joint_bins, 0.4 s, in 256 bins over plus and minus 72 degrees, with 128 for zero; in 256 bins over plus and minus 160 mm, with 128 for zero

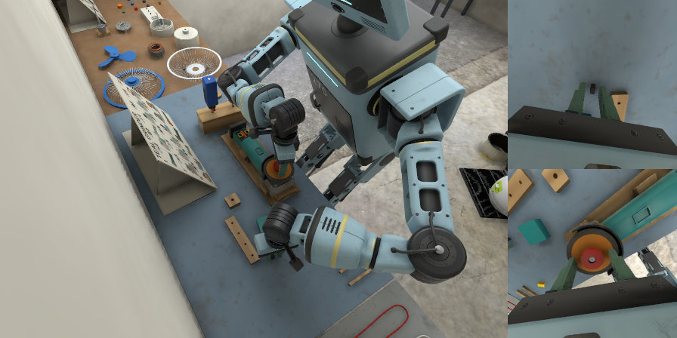R joints 89 -8 -74 102 68 -112 117, 322 114 126, -1 1 -100, -25 -97 0, 59. L joints 94 65 -87 112 -104 79 -48, 439 336 24, 0 1 -100, 99 -11 0, 25. Torso joints 425. Base. Camera 633 588 861, -25 -54 -81, -92 39 3

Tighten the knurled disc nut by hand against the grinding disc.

133 129 124 128 133 133 82 136 128 128 128 128 128 128 128 58 128 128 128 128
